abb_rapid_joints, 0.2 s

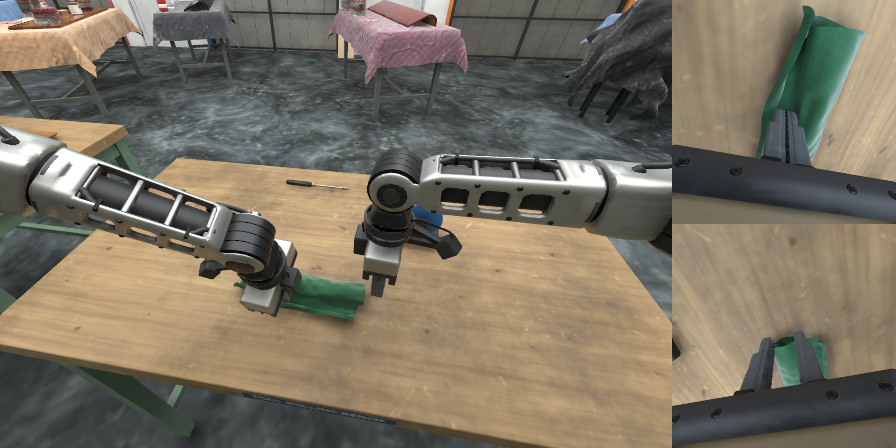R joints 83 25 -94 99 82 -84 -3, 417 -56 917, 0 0 -100, -98 21 0, 24. L joints 97 32 -126 114 63 -54 -8, 419 114 866, 28 -6 -96, 94 -19 28, 1. Torso joints 444. Base. Camera 123 4 1323, 73 3 -68, 5 -100 0
T_ROB_R: MoveAbsJ [82.7,24.5,-94.5,99.3,82.1,-83.7,-2.7], vmax, fine, tool0;
T_ROB_R: g_MoveTo 24.2;
T_ROB_L: MoveAbsJ [97.5,31.6,-126.1,114.3,62.8,-54.3,-8.0], vmax, fine, tool0;
T_ROB_L: g_MoveTo 1.1;
Set_torso [443.8];
Set_base [0.0,0.0,0.0];

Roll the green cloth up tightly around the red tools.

T_ROB_R: MoveAbsJ [82.7,24.5,-94.5,99.2,82.1,-83.7,-2.8], vmax, fine, tool0;
T_ROB_L: MoveAbsJ [97.5,30.9,-125.9,112.1,66.9,-54.0,-11.3], vmax, fine, tool0;
T_ROB_L: g_MoveTo 15.0;
Set_base [-0.1,0.1,0.0];
